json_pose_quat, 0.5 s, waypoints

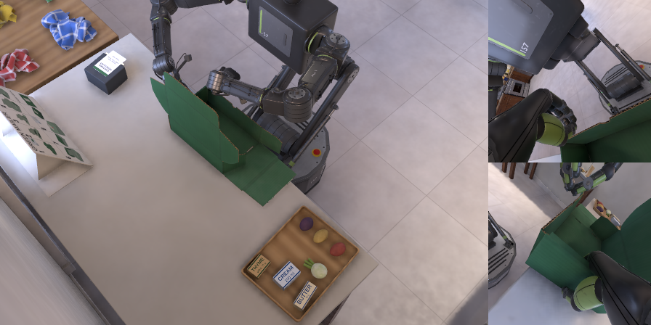R 435 -109 799, 3 1 -100, -5 100 1, 4, tips 16 39 122, 21 57 124, 4 58 124, -13 58 121, -27 57 109. L 321 -20 913, 5 -28 -96, 98 20 -1, 0, tips 16 -43 122, 21 -54 124, 4 -55 125, -13 -55 122, -28 -56 109. Base. Camera 1149 892 2506, -36 -35 -87, -72 70 1
{"right": {"position": [0.435, -0.109, 0.799], "rotation": [0.017, -0.024, 1.000, 0.007], "gripper": 0.004, "thumb": [0.016, 0.039, 0.122], "index": [0.021, 0.057, 0.124], "middle": [0.004, 0.058, 0.124], "ring": [-0.013, 0.058, 0.121], "little": [-0.027, 0.057, 0.109]}, "left": {"position": [0.321, -0.020, 0.913], "rotation": [0.110, 0.625, 0.767, -0.094], "gripper": 0.000, "thumb": [0.016, -0.043, 0.122], "index": [0.021, -0.054, 0.124], "middle": [0.004, -0.055, 0.125], "ring": [-0.013, -0.055, 0.122], "little": [-0.028, -0.056, 0.109]}, "base": [0.000, 0.000, 0.000]}

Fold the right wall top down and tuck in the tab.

{"right": {"position": [0.433, -0.113, 0.789], "rotation": [0.014, -0.022, 1.000, 0.008], "gripper": 0.000, "thumb": [0.019, 0.063, 0.111], "index": [0.020, 0.045, 0.119], "middle": [0.004, 0.053, 0.121], "ring": [-0.012, 0.054, 0.120], "little": [-0.027, 0.056, 0.108]}, "left": {"position": [0.306, -0.056, 0.871], "rotation": [0.089, 0.686, 0.716, -0.099], "thumb": [0.018, -0.066, 0.112], "index": [0.020, -0.038, 0.119], "middle": [0.005, -0.045, 0.122], "ring": [-0.013, -0.051, 0.122], "little": [-0.028, -0.053, 0.109]}, "base": [0.001, 0.000, 0.000]}
